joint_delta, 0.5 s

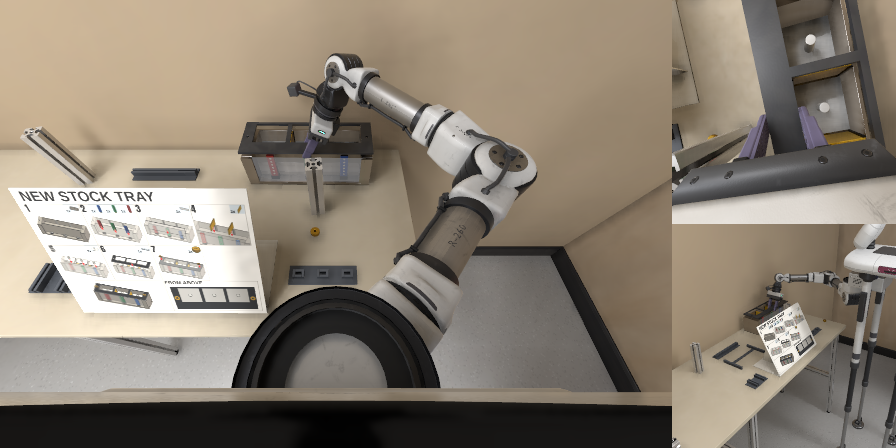R joints 47 90 -88 90 -72 75 -48, 799 78 128, 0 42 -91, 100 -1 0, 41. Torso joints 685. Base. Head 0 57. Camera 240 0 613, 54 0 -84, 0 -100 0

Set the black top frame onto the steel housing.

R505493496507492488503460 B500500500
